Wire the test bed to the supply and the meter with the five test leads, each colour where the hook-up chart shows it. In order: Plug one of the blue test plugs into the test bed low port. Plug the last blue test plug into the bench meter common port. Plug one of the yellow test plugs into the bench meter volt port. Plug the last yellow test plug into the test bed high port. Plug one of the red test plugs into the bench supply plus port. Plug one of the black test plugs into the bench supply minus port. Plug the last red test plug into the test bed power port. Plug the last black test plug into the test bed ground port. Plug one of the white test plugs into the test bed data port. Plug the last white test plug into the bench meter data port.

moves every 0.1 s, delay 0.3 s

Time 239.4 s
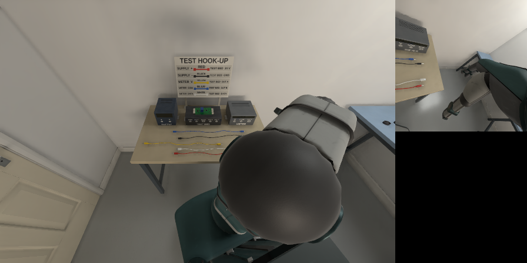C550 R599612337499600500575500566096t515488623i521606624m504606625e517534259 E480550

hold
R500497500
R500490500e500491500
R500482500e500482500
R500479500e500478500
R500481500e500479500
R500485500e501483501
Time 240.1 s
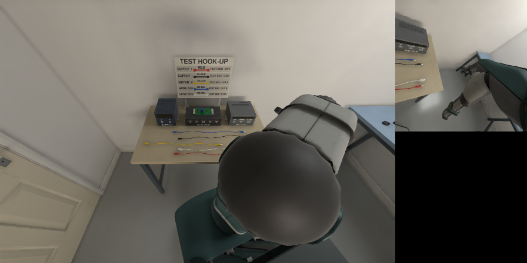C550 R599611337499600500575500566096t515488623i521606624m504606625e517535258 E480550

hold
hold
hold
hold
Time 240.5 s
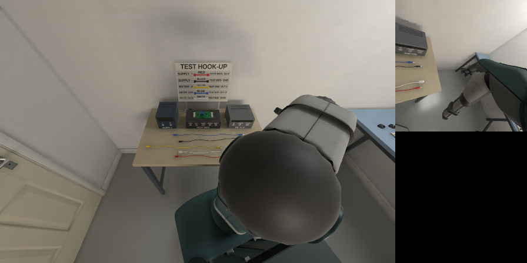C550 R599611337499600500575500566096t515488623i521606624m504606625e517534259 E480550

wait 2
Ri499500500m500492500
Ri497500500m500470494
Ri495500500m501447474
Ri495500500m502450454
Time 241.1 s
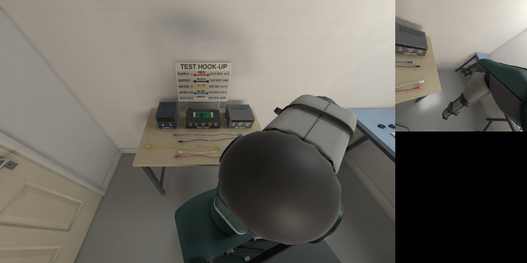C550 R599611337499600500575500566096t515488623i521606624m504606625e517534259 E480550

Rm502471458
Rm501491476
hold
Rm500500497
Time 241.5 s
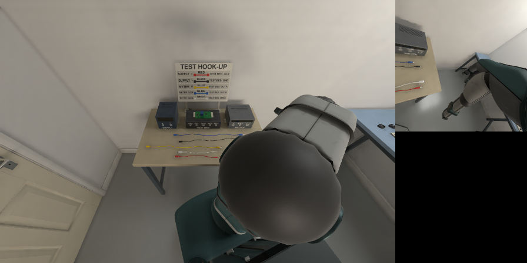C550 R599611337499600500575500566073t515488623i516605624m505547589e517534258 E480550

Rm500500499
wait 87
R494507511501498500500t500511501i500484500
R488514523502495501500t500512501i500483498
R482522535502493502500t500513500i500485494
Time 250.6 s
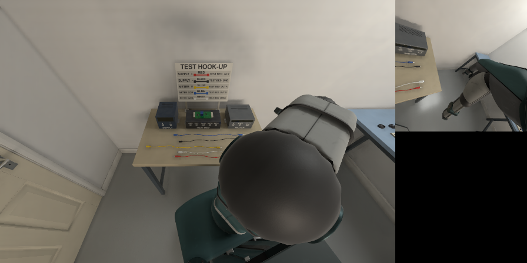C550 R599611337499600500575500566072t515488623i515605624m506544574e517534258 E480550

R477527543503492502500t500510496i501486483
R471529546503491502500t500511490i501488486
R466530545503491502500t500512484i501490491
R462531543504491503500t501510486i501491498
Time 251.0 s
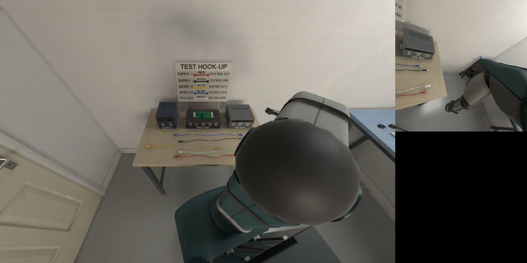C550 R592620351497600503568500573044t515504623i515582617m506544574e524532264 E480550

R459532542504491503500t501511492i501495500
R455531538503491503500t501510497i501495500
R452530533503491504500t501510499
R448529529503491504500t500501499i501496498m500500499
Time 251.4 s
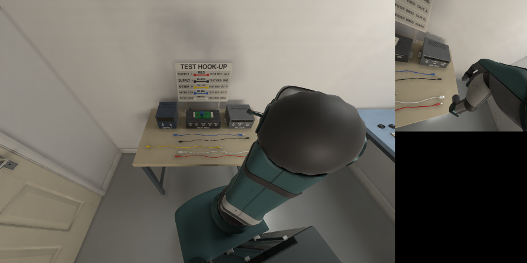C550 R579632367494600506559499581026t516516608i517571608m506544574e531532272 E480550

R445529527503491504500t500499500i500497500m500500499
R444528524503491504500t500501500m501500500
R443528521503491504500m500500501
R443528517502491504500t501504500
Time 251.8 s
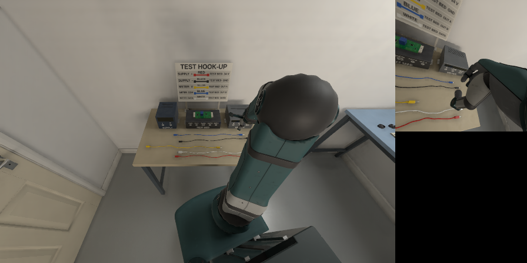C550 R556647382487599508546499589016t517524606i518566607m506544574e535534289 E480550

R442529514502491504500t501504499i501495498m500500499
R442528512502492504500t500502500i500499500m499500500
R442527511502492504500t500502499i500497499m500500499
R441525511501491504500t500500501i500502501m500500501
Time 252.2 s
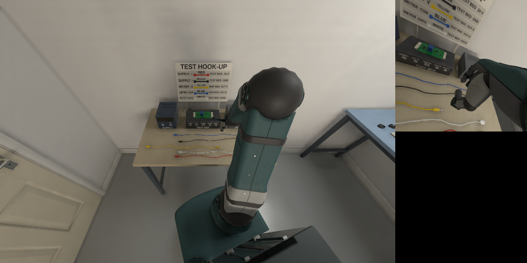C550 R536657389482598508535499594012t517527606i518565608m506543574e533537300 E480550

R441524512501492504500
R442524513501492504500t500499500
R441523515501492504500
R441523517500492504500
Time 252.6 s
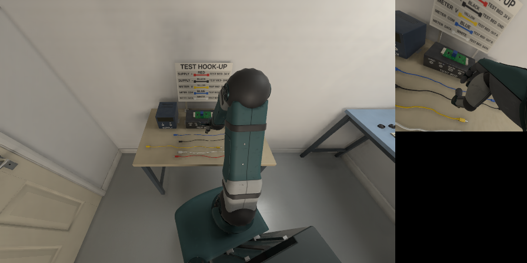C550 R512669394476597507523499597009t518529606i518563607m506543574e527544313 E480550

R441523517500493503500
R442525517500494504500
R446528517501494503500
R456537514501495503500
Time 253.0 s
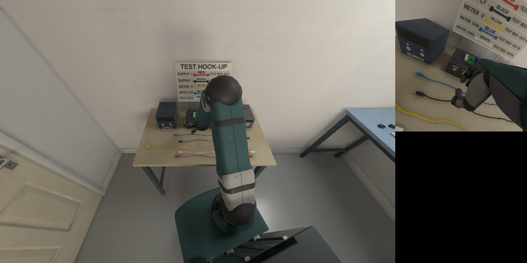C550 R488679401471596503512500599010t518529606i518564608m506543575e516553325 E480550

R468543510
R482537506500499502500
R493526502
R499513500
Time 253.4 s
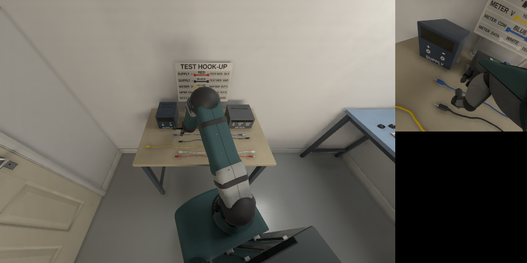C550 R467694407467594501504500600010t518529606i518564608m506543575e505567334 E480550

hold
R500500500
hold
hold
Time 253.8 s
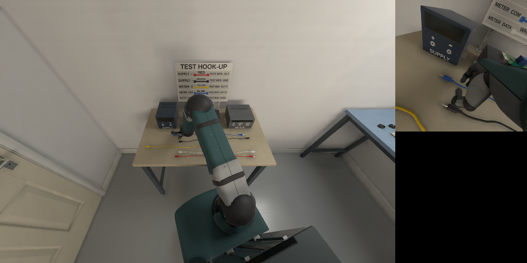C550 R464703408466594501503500600010t518529606i518564608m506543575e500577340 E480550

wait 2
R492502506500499500500
R484505513500498500500
R481508515500498500500
R482509513500498500500
R488509509501498500500
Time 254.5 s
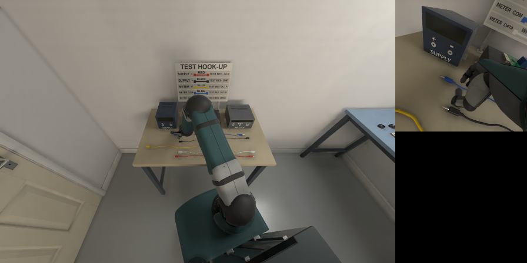C550 R461704410466594500502500600010t518529606i518564608m506543575e500578340 E480550

R493510505
R496510502
R499510500500500500500
R500505500
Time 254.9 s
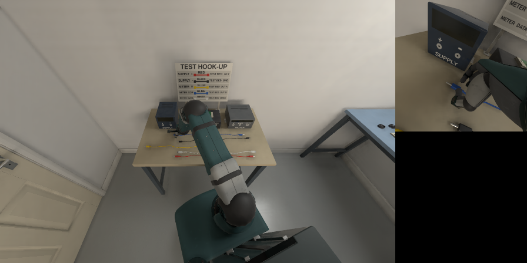C550 R455708415466594500499500600010t518529606i518564608m506543575e497585342 E480550

R500502500
hold
Rt500505500i500495500
hold
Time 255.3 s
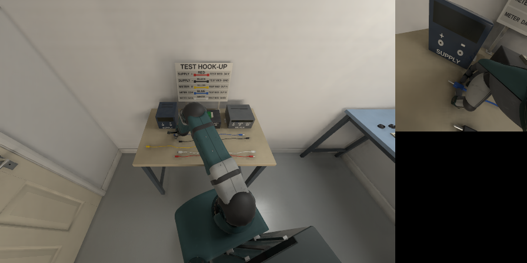C550 R454711415466594500499500600010t518529606i518564608m506543575e496589343 E480550

Ri500495500
Ri501495500
Rt500502500i501495500
Rt500498501i501495500
Rt500501499i500497498m500500499
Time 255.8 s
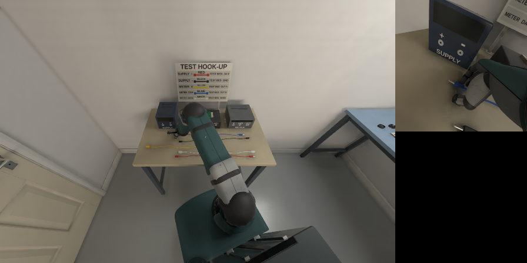C550 R454711415466594500499500600004t518533606i518560608m506543575e496589343 E480550

Rt501508496i501493495m500500497
Rt502514492i502489492
Rt502514492i503488491m500500497
Rt502516492i503485491m500500497
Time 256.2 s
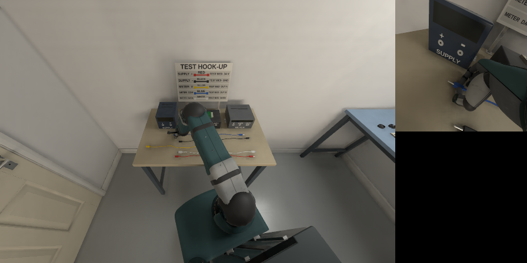C550 R454711415466594500499500600002t518533607i519556608m506543574e496589343 E480550

Ri502485491m500500497
Rm500500497
R500499500m500500497
R501491500
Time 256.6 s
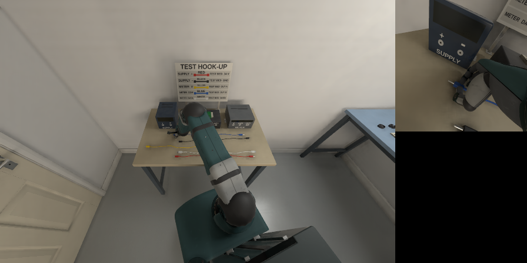C550 R454711415466594500499500600000t518535606i519556608m506544570e496589343 E480550

R502478500m500500497
R508467500498504501500
R516461500495509503500
R526463500492514506500m500501498
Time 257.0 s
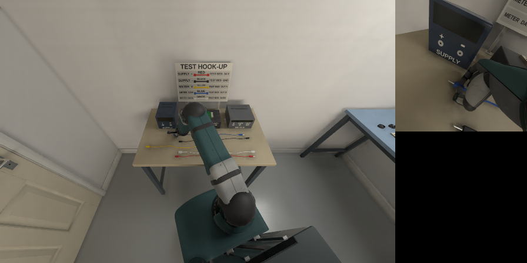C550 R454708415466594500499500600000t518535606i518556608m506544567e497585342 E480550

R535467501490520507500
R540475501488523508500
R541484500488524508500
R541492500489524508500
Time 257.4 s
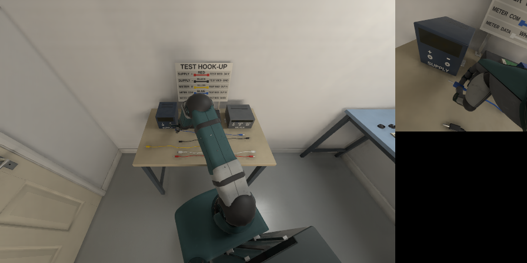C550 R461694415461592498512507599000t518535606i518556609m506544564e501574338 E480550

R542498501490524508500
R542501501490524508500
R542501499490525507500
R543501498490525507500
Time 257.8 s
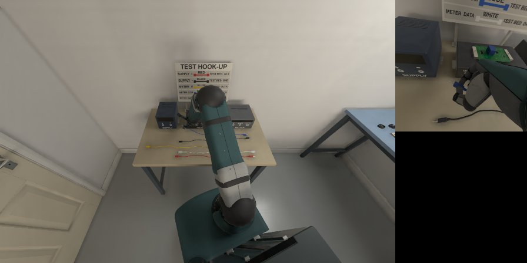C550 R477686415449586499543526586001t518535606i518556609m506545563e510566335 E480550

R542502498491525507500
R541503499492525507500
R540505499492525506500
R540510499492525506500
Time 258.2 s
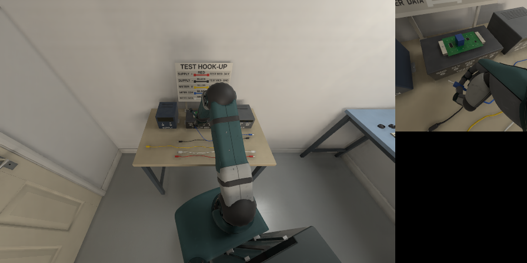C550 R495686415440580508567544560001t518535606i518556609m506545563e518564336 E480550

R540515500492525506500
R534521505493521505500
R524524513495515503500
R514522517497509502500
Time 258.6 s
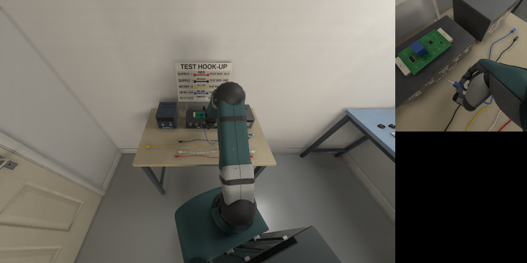C550 R512689415438575523578557525001t518535606i518556609m506545563e525565337 E480550

R507516518
R503509512
hold
hold
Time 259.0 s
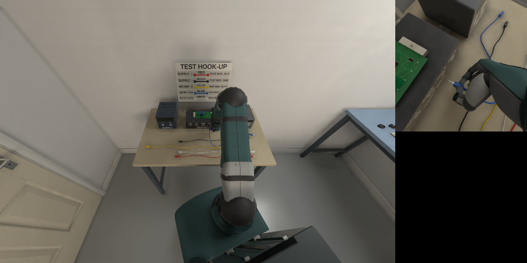C550 R523699421441574532578562500001t518535606i518556609m506545563e530576344 E480550

R500499500
hold
hold
hold
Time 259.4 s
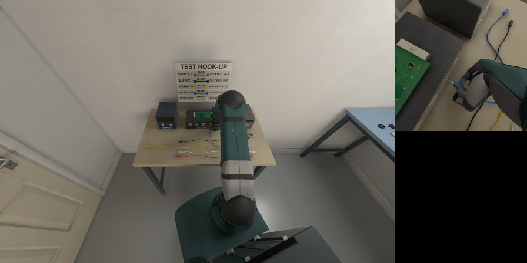C550 R523700423441574532578562501001t518535606i518556609m506545563e530577345 E480550

R501499501
R503499503500501500500
R504499504
R503500505
R501500506
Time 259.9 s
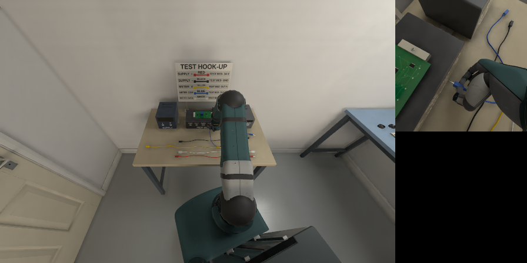C550 R524700424441574532578562500001t518535606i518556609m506545563e530577345 E480550

R500500506
R500500506
R501499505
hold
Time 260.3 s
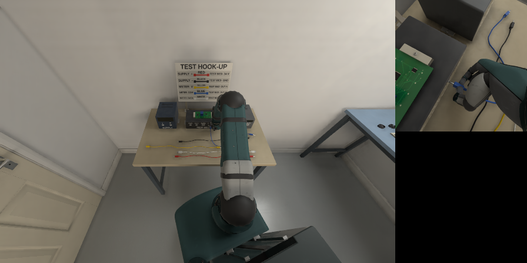C550 R524700426441574532578562500001t518535606i518556609m506545563e531578346 E480550

hold
R500499502
hold
hold
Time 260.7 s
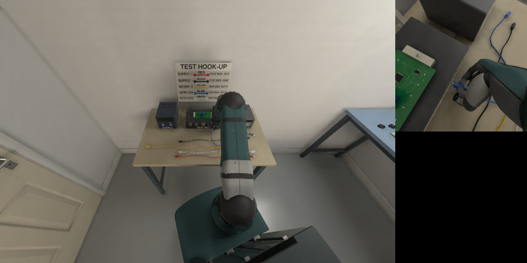C550 R524700427441574532578562500000t517535606i518556609m506545563e531579346 E480550

hold
hold
R501500504
R501500508
R501499511
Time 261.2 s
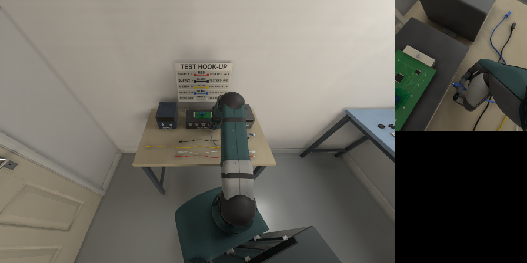C550 R524700427441574532578562500000t518535606i518556609m506545563e531579346 E480550

R501499513
R500499514
R500499512
R500499509
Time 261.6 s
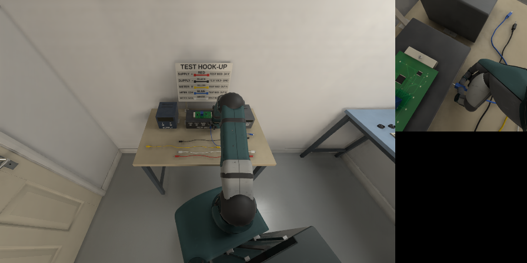C550 R525700430441574532578562500000t514535606i518556609m506545563e531581348 E480550

hold
hold
hold
hold
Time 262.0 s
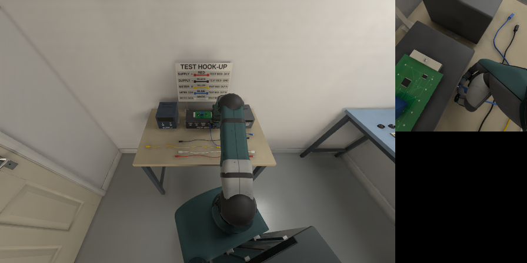C550 R524700431441574532578562500001t515535606i518556609m506545563e531582348 E480550

hold
hold
hold
R500501503t503509496i502491495
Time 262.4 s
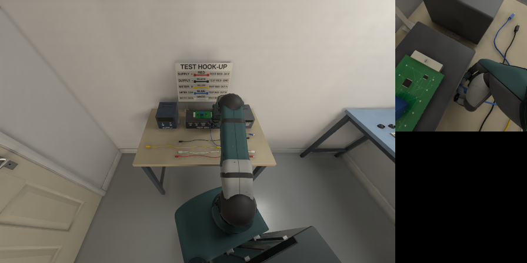C550 R524700432441574532578562500001t516535606i518556609m506545563e531582348 E480550

R500501502t500501500i500499500
R500501501t500498500i500502500
R500501498t500496500i499504500
R499502491t501494500i499509500m500499502
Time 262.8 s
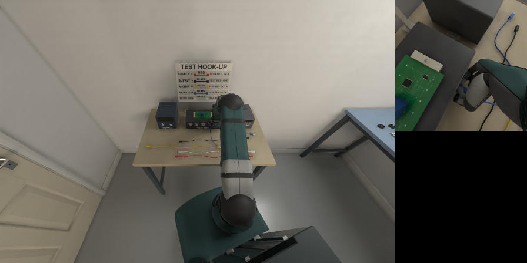C550 R524700432441574532578562500001t516534606i519556609m506545563e531582348 E480550

R498502483t501495500i499507499m500499506
R499500480t501499500i500503499
R500500481t501502500m500500506
R500500488t501503500m500500505
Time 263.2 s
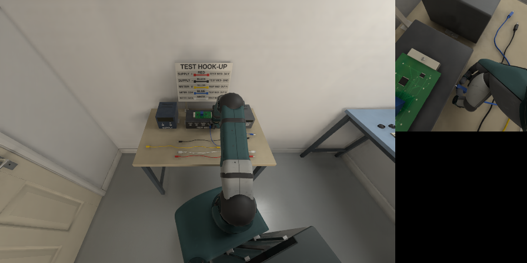C550 R524700428441574532578562500009t516529606i518562609m506544564e531581347 E480550

Rm500500504
Rm500500503
Rt500504500i500495500
hold
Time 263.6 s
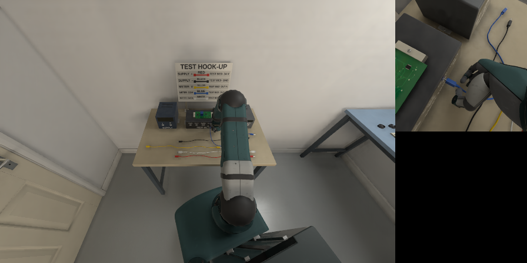C550 R524700422441574532578562500008t517530606i518563608m506543572e530577345 E480550

R500500499t500504500i500495500
Ri501495500
Rt500502500i501495500
Rt500502500i501495500
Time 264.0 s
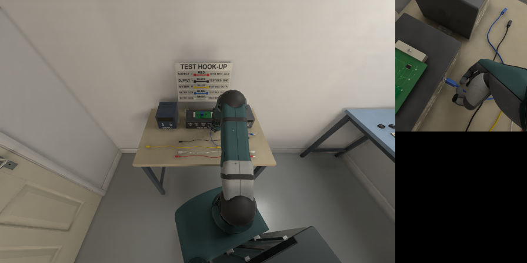C550 R524700422441574532578562500002t517534607i518559608m506543574e530577345 E480550

Rt500498500i500499500
Rt501502498i501496498m500500499
Rt501509495i501491494m500500497
Rt502514492i503486491
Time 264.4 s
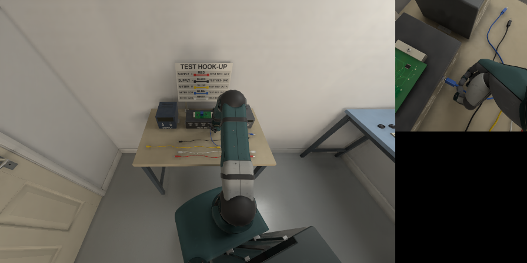C550 R524700422441574532578562500000t517536607i519554608m506543574e530577345 E480550

R500500502t502515491i503486491m500500497
R500500507t502516490m500500497
R500500512i503485490m500500497
R500499515m500500497
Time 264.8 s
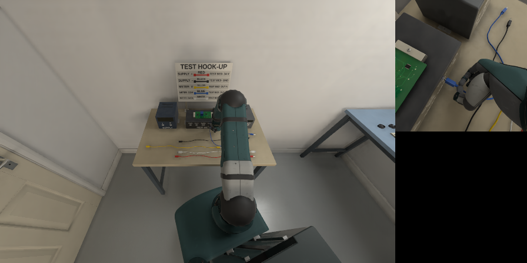C550 R524700422441574532578562500000t518536606i519553608m507543571e530577345 E480550

R499499515m500500497
R499503509t504513493i502489493m500500497
Rt504514493m500500497
Rm500500497
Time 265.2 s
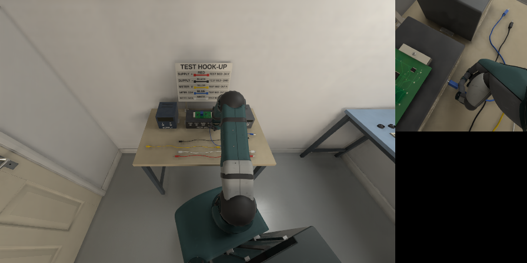C550 R524699426441574533578562500000t515540604i520549606m507543568e530578346 E480550

R498503501i502488492m500501498
R500501501
Rm500501499
Rt504514492
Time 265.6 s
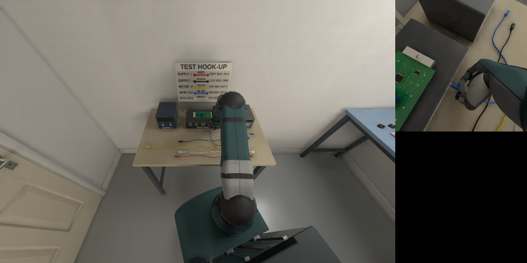C550 R524700427441574532578562500000t515540604i520549606m507544564e530579346 E480550

hold
hold
R500500500
hold
Rt504514492
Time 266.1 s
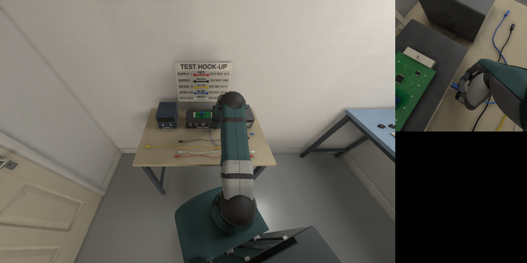C550 R525699427441574532578562500000t515540605i520549606m507545563e531579346 E480550

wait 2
Rt504508496i501494495m500500503
Rt503498500i499506499m500499506
Rt502490502i498514501m500499510
Ri498514501m500499508
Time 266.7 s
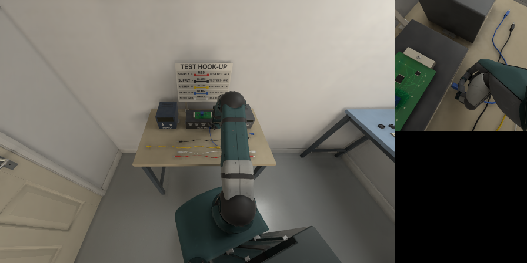C550 R525699427441574532578562500000t515540605i520549607m507545563e531579346 E480550

Rt500490503i498510502
Rt500491503m499500502
Rt500493501
Rt500499499m500500501
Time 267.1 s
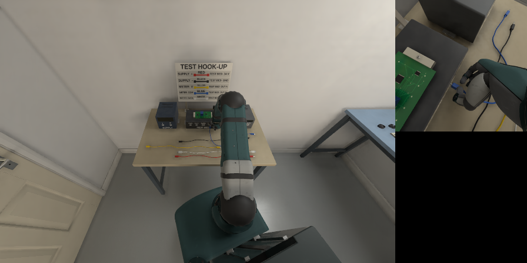C550 R525699427441574532578562500005t518533606i518563607m507543573e531579346 E480550

R502497496
R504494491t500502499
R504493490
R503494492t500501500
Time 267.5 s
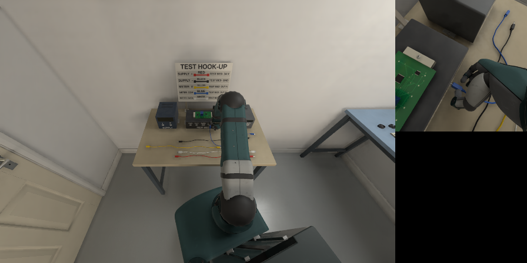C550 R525699427441574532578562500012t517527607i517565608m506543574e531579346 E480550

R502497495500500500500
hold
R500499500
hold
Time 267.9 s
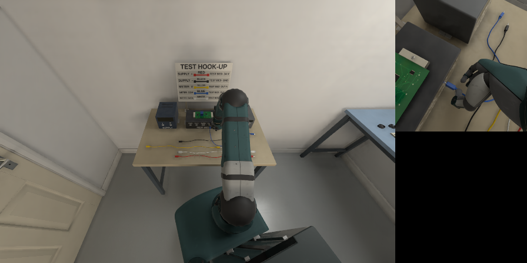C550 R526697423442574532579562500011t517529606i517565608m506543574e532575344 E480550

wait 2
R498504502
R496508505
R496509506
R496509505
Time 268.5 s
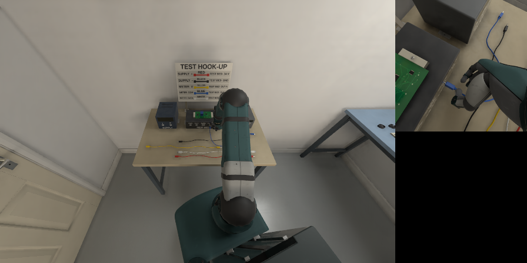C550 R526697423442574532579562500010t517529607i517565608m506543574e531575344 E480550

R496508505
R496508505
R496508505500500500500
R496507504
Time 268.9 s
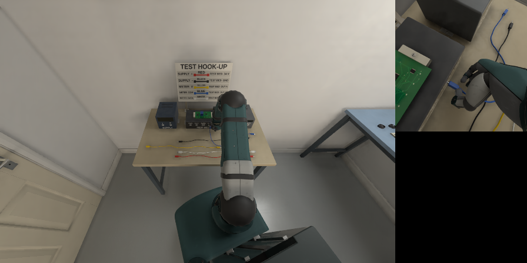C550 R524700425441574532578562500010t517529607i517565608m506543574e530579346 E480550

hold
R499501501
Ri501495500
hold
